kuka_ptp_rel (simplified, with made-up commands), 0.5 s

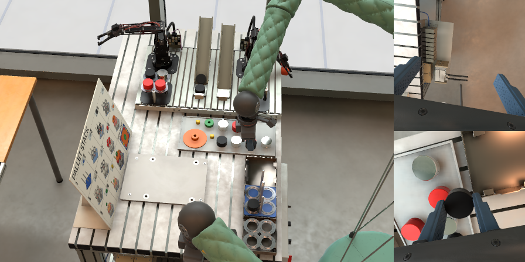R joints 91 37 -119 113 87 -66 69, 627 -113 41, -14 -2 -99, -10 99 -1, 39. L joints 66 71 -62 110 84 -97 36, 698 484 274, 0 0 -100, 0 100 0, 110. Torso joints 775. Base. Camera 565 1105 1601, 13 -61 -78, -98 -20 0

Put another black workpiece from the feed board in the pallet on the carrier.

R: PTP_REL {A1 -2.63, A2 -11.63, A3 3.02, A4 -3.66, A5 0.35, A6 -0.76, A7 8.38}
R: GRIP(1.1)
L: PTP_REL {A1 -0.32, A2 0.01, A3 -0.18, A4 0.12, A5 -0.28, A6 0.41, A7 0.10}
SET_torso({t1 5.6})
